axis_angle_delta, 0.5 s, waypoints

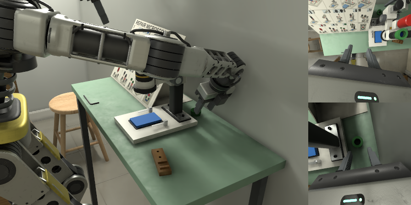R 567 -139 42, -4 49 -87, 100 8 0, 46. L 307 80 323, 34 -7 -94, -21 -98 0, 42. Base. Camera 78 -847 484, 36 82 -44, 92 -40 -1

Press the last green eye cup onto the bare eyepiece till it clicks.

right position: -0.6 4.0 -2.4; rotation: -0.99 -0.09 0.09 0.2; gripper: 4.5
left position: 0.0 0.0 0.0
base: 0.0 0.0 0.0
